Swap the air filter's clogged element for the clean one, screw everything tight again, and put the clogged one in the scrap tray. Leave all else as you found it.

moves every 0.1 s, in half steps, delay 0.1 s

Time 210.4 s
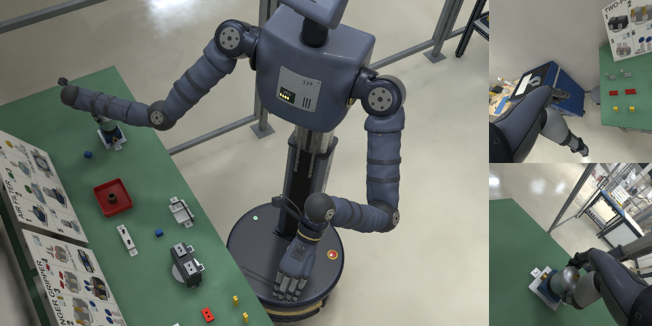C553 R383888589499600500582500557042t512517624i525575625m506575625r490543556l478542551e436831546 L530839414500600500548500588096t515512623i521394624m504394625r487393622l472396602e598842461

R503500497499554498500e453446516
R503500497499544498500t511545483m500479493
R503500497500530500500e480474514
R502498499500498500500t515544483m499478493e502500499
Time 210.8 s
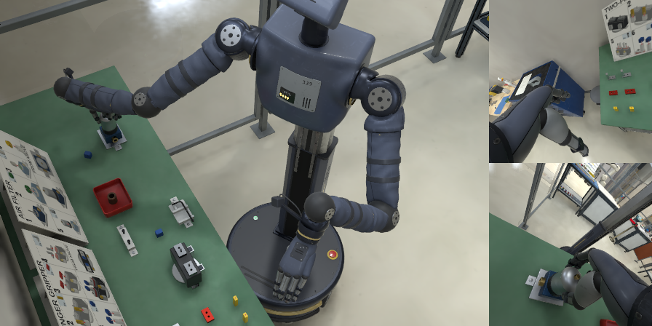C553 R382888589500600500596500528042t508518624i525574625m506576625r490543556l478542551e429824549 L530839414500600500548500588096t515512623i521394624m504394625r487393622l472396602e598842461

hold
hold
Rt515545482m499477492
hold
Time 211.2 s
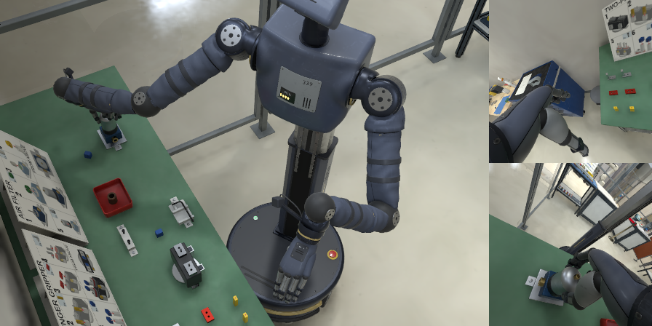C553 R382888589500600501595499530042t509518624i525574625m506576625r490543556l478542551e429824549 L530839414500600500548500588096t515512623i521394624m504394625r487393622l472396602e598842461

Rt515541486i496479494m499480493
Rt507520497i498490499m500490498
R502500499498502501500t499500500i500501500m500500501
Rt500498500i500502500m500502500e496490495
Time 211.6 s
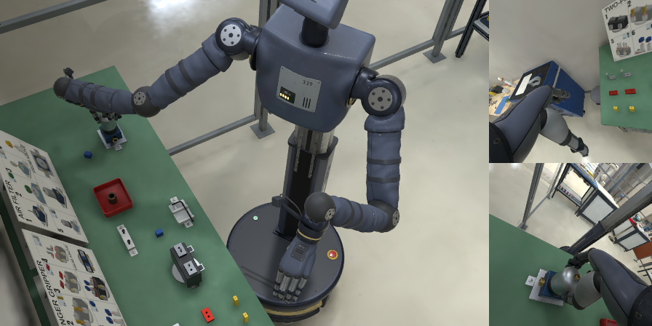C553 R382888589500600500595500530043t509517624i526575625m506576625r490543556l478542551e429824549 L530839414500600500548500588096t515512623i521394624m504394625r487393622l472396602e598842461

R500500500500500500500t500498500i500503500m500503500
R500484500500486500500t500497500i500503500m500504500
R501464502500468500500t502491500i499509500m500508500r500499502l500499502e516502457
R501440502500442500500t504486500i499516500m500516500r500500504l500499503e532508436
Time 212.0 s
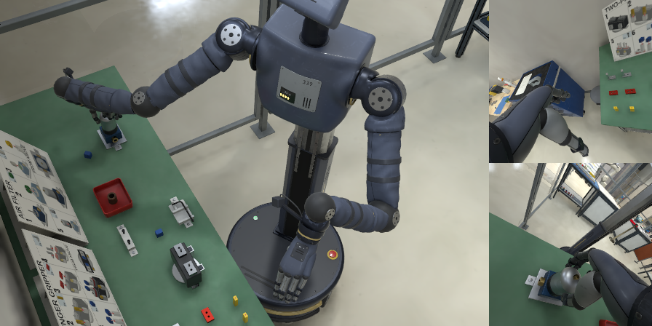C553 R382887589500600500594500534050t509514624i526578626m506580626r490543556l478542551e429823547 L530839414500600500548500588096t515512623i521394624m504394625r487393622l472396602e598842461

R502418499501418502500t505481500i498521500m500522500r500499505e550518423
R516416497501406502500t504485500r500499503l501498504
R537428497502404499500m500506499r500497504
R558442497502402499500l501499503e607556443
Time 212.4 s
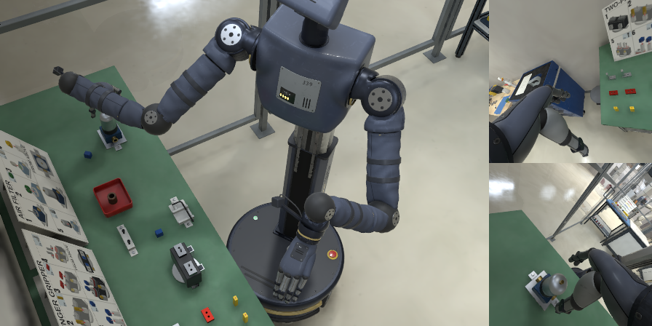C553 R384872589499600499561501579092t514494624i524601626m507602626r490542561l478540555e440826531 L530839414500600500548500588096t515512623i521394624m504394625r487393622l472396602e598842461

R574454497501402502500r500499503e618560457
R577460497501408502500l500500502e614558476
R571464497503418500500r500500502e599572520
R557472499503434500500r500501501e581576554
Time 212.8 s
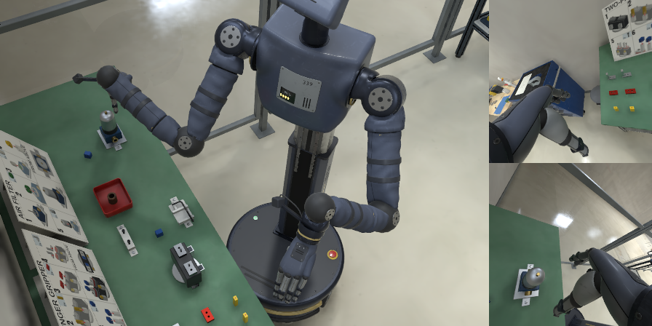C553 R398860588499600499493501600095t515492624i524602626m507601625r490540565l479539558e464838521 L531839414500600500548500588096t515512623i521394624m504394625r487393622l472396602e598842461

R538482499502452499500e555558558
R521492500499472498500e530532541
R507498502499488498500e508514519
R500500500
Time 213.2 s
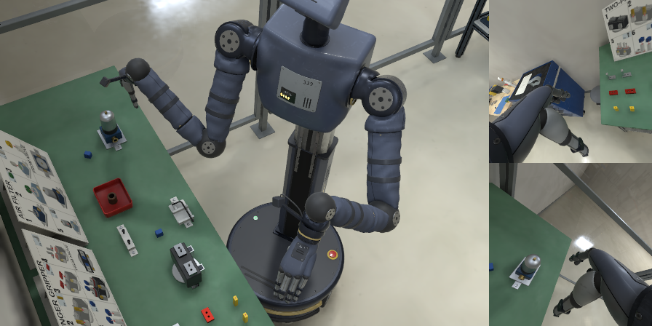C553 R408856588499600500456500590095t515492624i524602626m507602625r490540566l478539559e477851532 L531839414500600500548500588096t515512623i521394624m504394625r487393622l472396602e598842461

hold
hold
hold
hold
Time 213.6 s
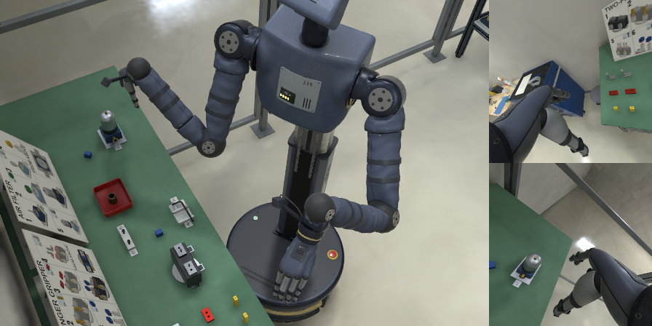C553 R408856588500600500454500589095t515492624i524602626m507602625r490540566l478539559e477851533 L530839414500600500548500588096t515512623i521394624m504394625r487393622l472396602e598842461

hold
hold
hold
hold
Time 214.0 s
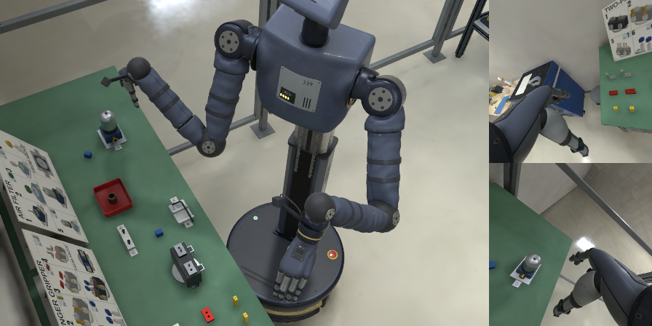C553 R408856588500600500455500589095t515492624i524602626m507602625r490540566l478539559e477851533 L530839414500600500548500588096t515512623i521394624m504394625r487393622l472396602e598842461

hold
hold
hold
hold
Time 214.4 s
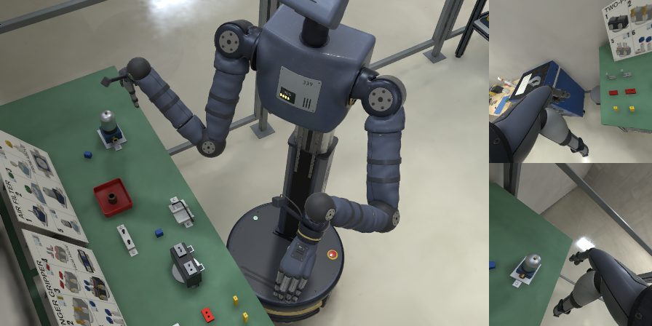C553 R408856588500600500455500589095t515492624i524602626m507602625r490540566l478539559e477851533 L530839414500600500548500588096t515512623i521394624m504394625r487393622l472396602e598842461

hold
hold
hold
hold
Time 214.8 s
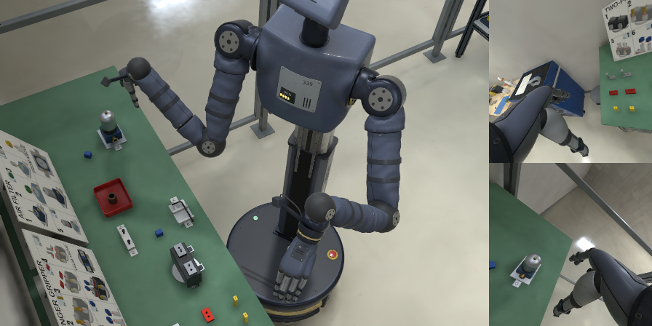C553 R408856588500600500455500589095t515492624i524602626m507602625r490540566l478539559e477851533 L530839414500600500548500588096t515512623i521394624m504394625r487393622l472396602e598842461

done
